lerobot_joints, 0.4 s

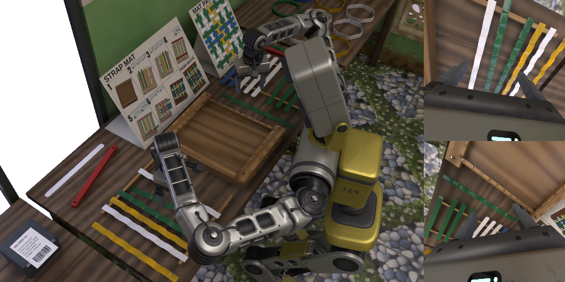R joints 130 63 -104 122 -63 100 -64, 329 -247 148, 0 0 -100, 84 54 0, 77. L joints 107 49 -91 100 105 -101 43, 431 225 110, -4 1 -100, 16 99 0, 110. Torso joints 230. Base. Camera 83 900 1206, 21 -62 -76, -95 -32 0
{"right_j1.pos": 130.5, "right_j2.pos": 63.5, "right_j3.pos": -103.6, "right_j4.pos": 121.9, "right_j5.pos": -62.7, "right_j6.pos": 99.8, "right_j7.pos": -64.2, "right_grip.pos": 70, "left_j1.pos": 107.2, "left_j2.pos": 49.4, "left_j3.pos": -91.1, "left_j4.pos": 100.3, "left_j5.pos": 104.9, "left_j6.pos": -101.4, "left_j7.pos": 43.2, "left_grip.pos": 100, "t1.pos": 229.6, "forward.pos": 0.0, "left.pos": 0.0, "turn_left.pos": 0.0}

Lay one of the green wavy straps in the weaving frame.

{"right_j1.pos": 130.2, "right_j2.pos": 77.3, "right_j3.pos": -105.9, "right_j4.pos": 123.6, "right_j5.pos": -69.8, "right_j6.pos": 104.3, "right_j7.pos": -57.7, "right_grip.pos": 63, "left_j1.pos": 107.4, "left_j2.pos": 49.3, "left_j3.pos": -91.0, "left_j4.pos": 100.3, "left_j5.pos": 105.0, "left_j6.pos": -101.5, "left_j7.pos": 43.2, "left_grip.pos": 100, "t1.pos": 228.9, "forward.pos": 0.0, "left.pos": 0.0, "turn_left.pos": 0.0}
